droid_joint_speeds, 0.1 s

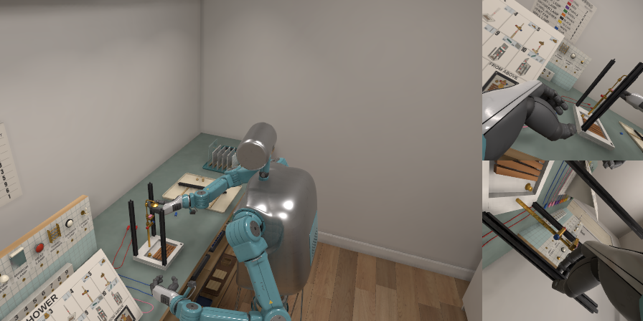R joints 68 26 -82 112 -23 -49 -6, 583 21 207, 100 -5 -4, 5 100 0, 10, tips 14 33 124, 22 58 126, 4 58 125. L joints -28 14 38 126 101 -53 11, 347 303 111, 36 -89 -26, -93 -38 0, 31, tips 15 -23 125, 21 -70 125, 4 -70 125. Torso joints 253. Base. Camera -190 1142 1125, 28 -85 -46, -94 -34 6

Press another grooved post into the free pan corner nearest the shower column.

[-0.04, -0.02, 0.00, -0.05, -0.06, 0.04, 0.03, 1.00, 0.000, 0.000, 0.000, 0.000, 0.000, 0.000, 0.000, 0.000, 0.000, 0.00, 0.00, 0.00, 0.00, 0.00, 0.00, 0.00, 0.68, 0.000, 0.000, 0.000, 0.000, 0.000, 0.000, 0.000, 0.000, 0.000, 0.000, 0.000, 0.000, 0.00]
